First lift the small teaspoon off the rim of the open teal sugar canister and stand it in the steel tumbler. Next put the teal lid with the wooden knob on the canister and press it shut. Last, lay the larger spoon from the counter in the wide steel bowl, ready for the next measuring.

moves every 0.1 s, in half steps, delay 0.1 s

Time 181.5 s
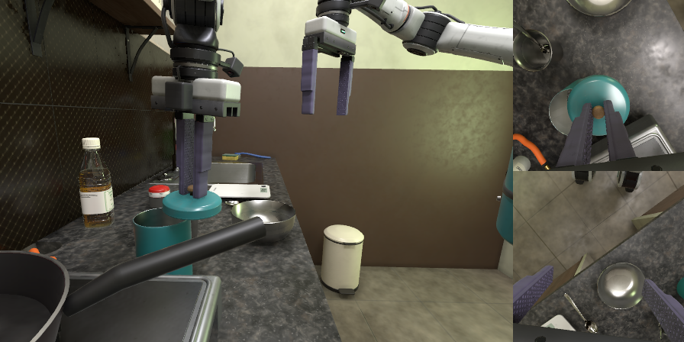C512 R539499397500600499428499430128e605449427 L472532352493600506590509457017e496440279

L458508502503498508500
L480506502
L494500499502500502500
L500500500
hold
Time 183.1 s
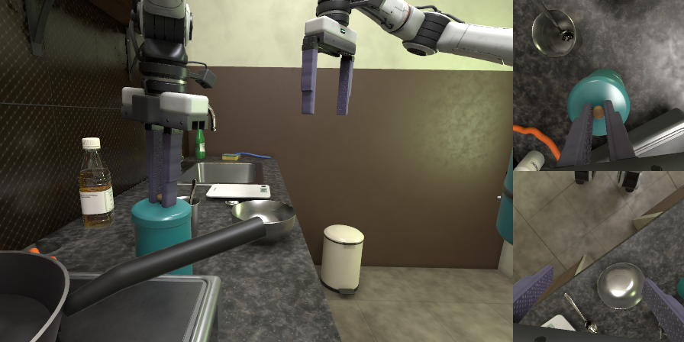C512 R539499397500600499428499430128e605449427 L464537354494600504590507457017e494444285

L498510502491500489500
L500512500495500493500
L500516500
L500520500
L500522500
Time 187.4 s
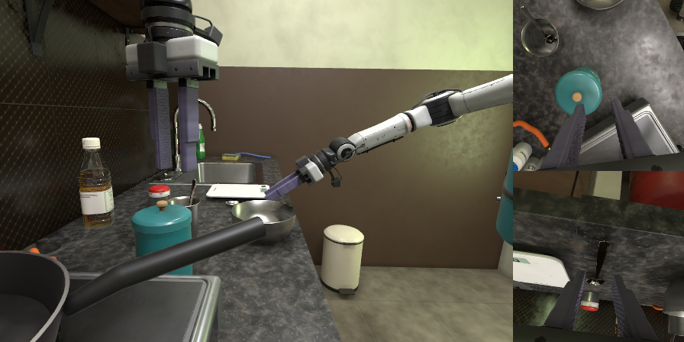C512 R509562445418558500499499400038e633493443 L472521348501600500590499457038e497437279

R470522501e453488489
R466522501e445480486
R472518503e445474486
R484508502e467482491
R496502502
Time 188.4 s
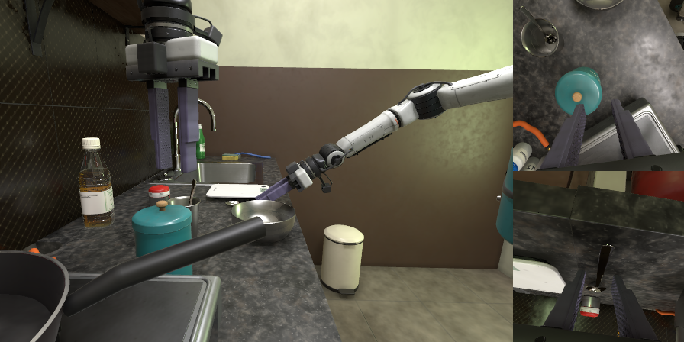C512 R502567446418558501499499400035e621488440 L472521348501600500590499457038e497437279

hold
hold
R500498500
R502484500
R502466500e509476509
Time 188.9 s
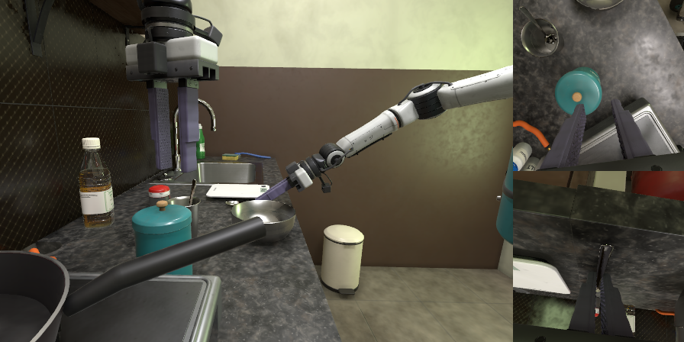C512 R502566446418558501499499400007e621488440 L472521348501600500590499457038e497437279

R500450500e507454509
R500442498e501450508
R500448498
R500462498
R500478500
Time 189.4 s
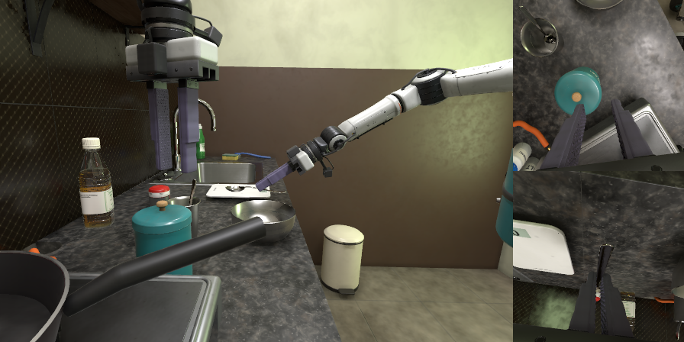C512 R502553446418558501499500400007e623477442 L472521348501600500590499457038e497438279

hold
hold
hold
R503492490497508494500
R506480479493516487500
R510472457493522485500
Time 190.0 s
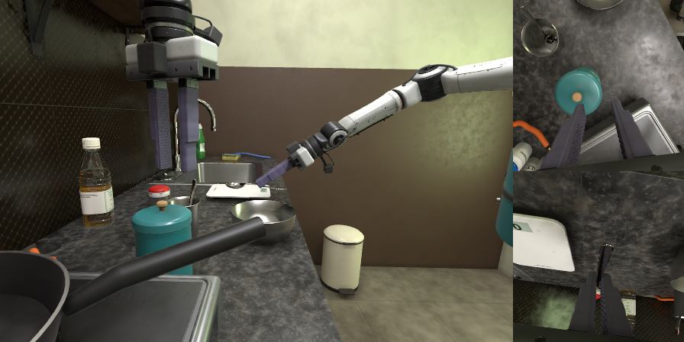C512 R503551444421561503495498400007e625478443 L472521348501600500590499457038e497438279

R513474433492526483500
R514474421492530483500
R515476413492528481500
R517476409490526481500
R519476409490526481500
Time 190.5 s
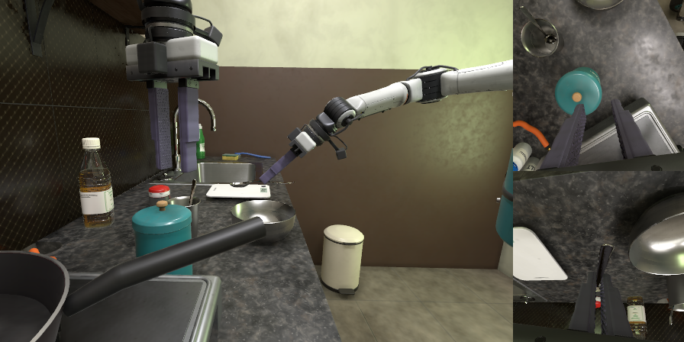C512 R507544424434573517469493405007e618476440 L472521348501600500590499457038e497438279

R519478407490528481500
R519478409490528481500
R517488413492524481500
R516498423494522483500
R512506443493516487500
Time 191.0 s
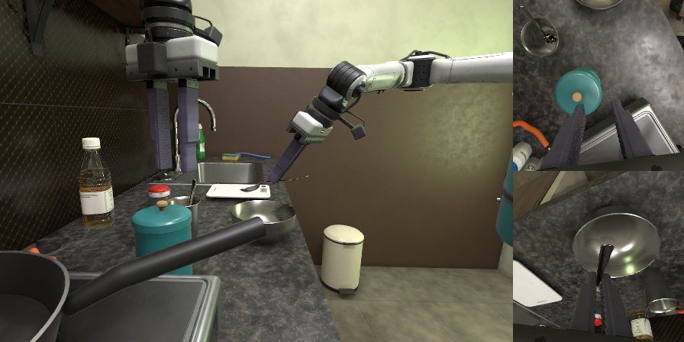C512 R512539400453585524445493417007e600470428 L472521348501600500590499457038e497438279

R508508463495510491500
R504508482
hold
hold
hold
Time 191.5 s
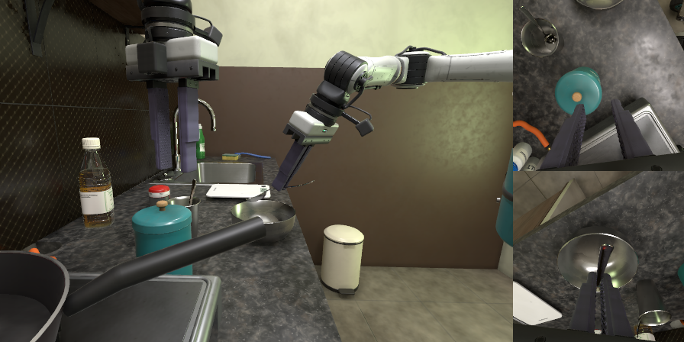C512 R513540393460588525439494421007e597471425 L472521348501600500590499457038e497438279

R500516500
R500534500502500500500
R500548500
R500556500502500500500
R500554500
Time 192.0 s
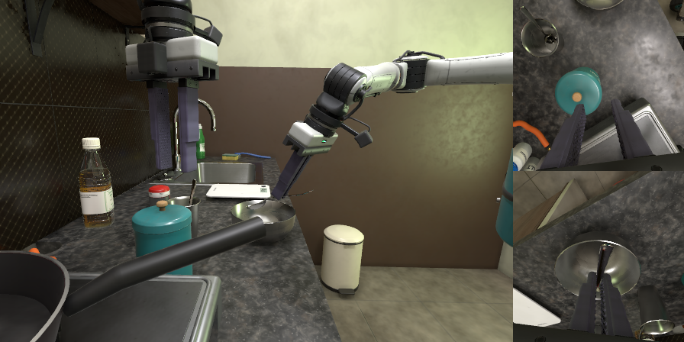C512 R513548393460588526439495421007e596476424 L472521348501600500590499457038e497438279

R500542500
R500528500
R500518500
hold
R500502500
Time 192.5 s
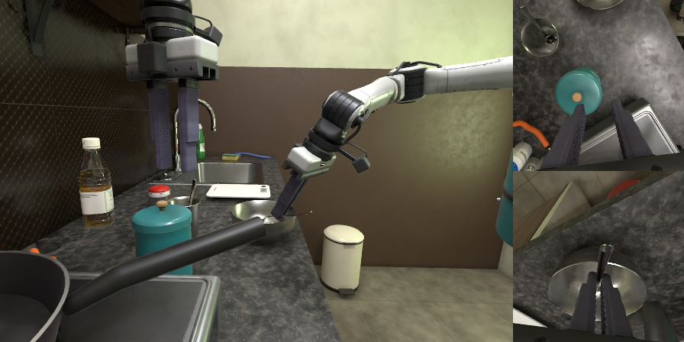C512 R514557394460588526439495421007e595480423 L472521348501600500590499457038e497438279

hold
hold
R500500500500500500521
hold
hold
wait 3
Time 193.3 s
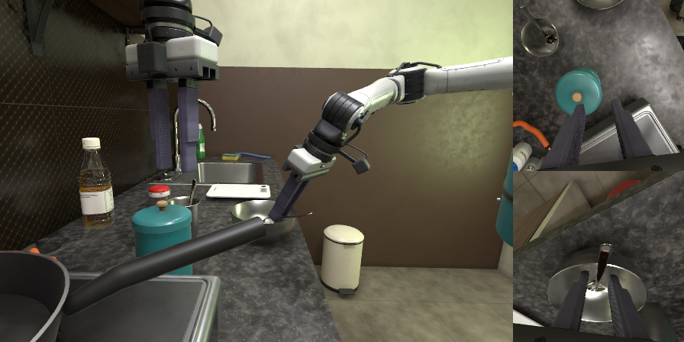C512 R513557394460588526439495421028e595480423 L472521348501600500590499457038e497438279

R502490498
R504472496
R509452495
R511432491
R513418491
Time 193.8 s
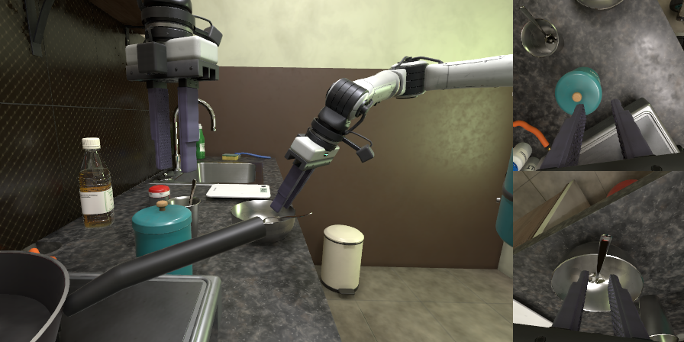C512 R515547392459588526439495421028e596474425 L472521348501600500590499457038e497438279

R513408493
R511410493
R509418493
R509436495
R506454497
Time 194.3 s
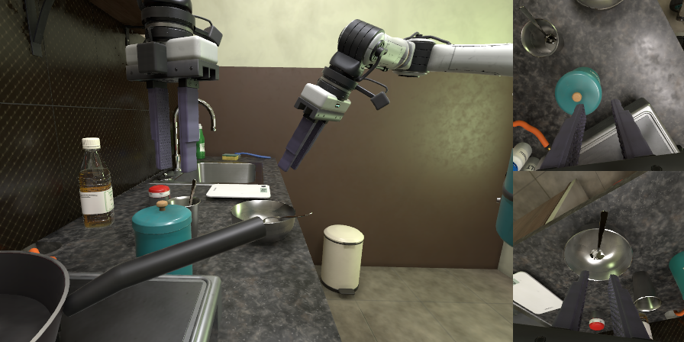C512 R518525390459588526439495421028e599462425 L472521348501600500590499457038e497438279

R504474498
hold
hold
R498500500
hold
R500500500
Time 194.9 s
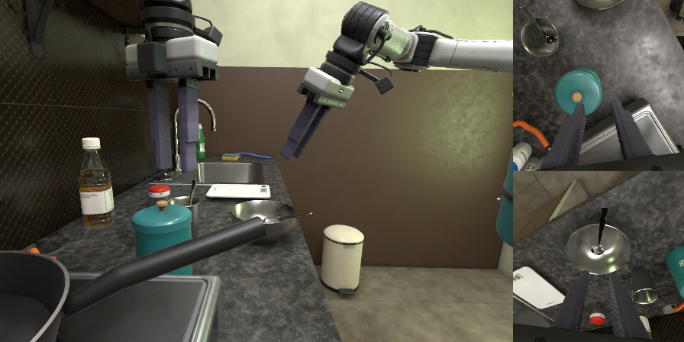C512 R519521390460588526439495421028e599460425 L472521348501600500590499457038e497438279

hold
hold
hold
hold
hold
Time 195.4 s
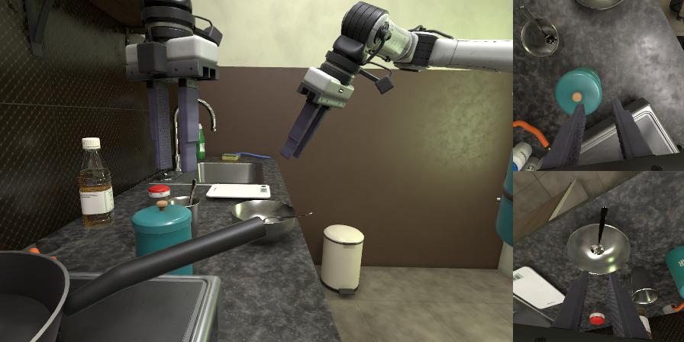C512 R519521390460588526439495421028e599460425 L472521348501600500590499457038e497438279

hold
hold
hold
hold
hold
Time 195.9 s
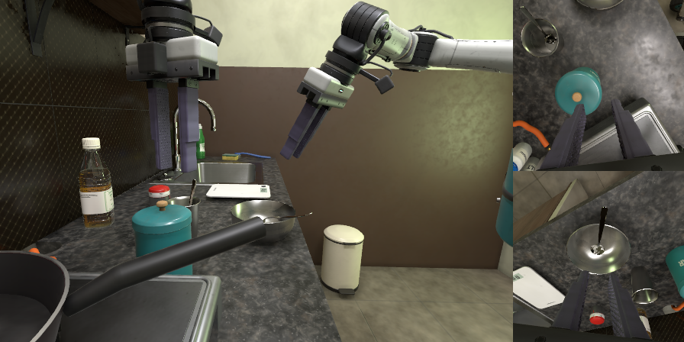C512 R519521390460588526439495421028e599460425 L472521348501600500590499457038e497438279

done
